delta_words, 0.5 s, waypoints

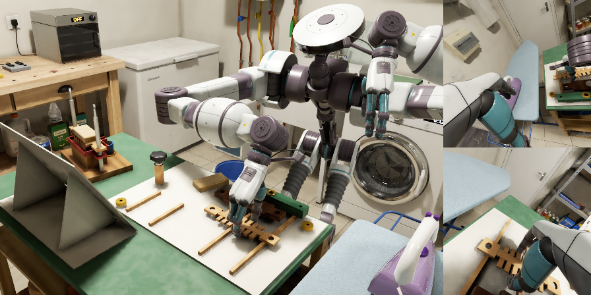R 82 650 861, 0 100 0, -64 0 -77, 35, tips 21 19 153, 22 94 155, 8 54 93. L 412 398 996, 0 100 0, 18 0 98, 119, tips 21 14 152, 30 -130 154, 6 -130 154. Camera 684, 1 44 90, 100 -3 0

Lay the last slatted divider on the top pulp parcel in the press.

R left 7 up 24 away 4 close 18t502528495i504475495m501500492 L right 0
